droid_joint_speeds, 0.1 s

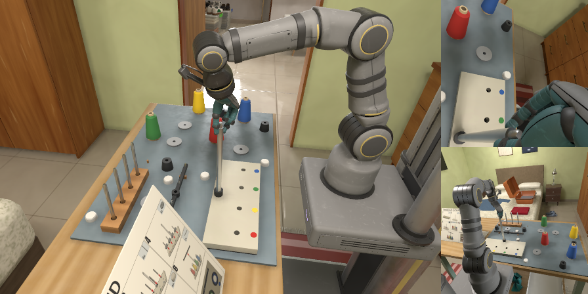R joints -10 12 4 90 -13 95 145, 424 50 264, 18 21 -96, -61 -74 -28, 6, tips 14 26 105, 13 52 105, 6 38 53. Torso joints 530. Base. Camera 357 664 662, 9 -80 -59, -99 -13 3

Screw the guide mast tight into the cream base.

[0.00, 0.00, 0.00, 0.00, 0.00, 0.00, 0.00, 0.91, -0.003, -0.016, 0.002, 0.000, 0.023, 0.000, 0.000, 0.000, 0.000, 0.000, 0.000, 0.000, 0.00]
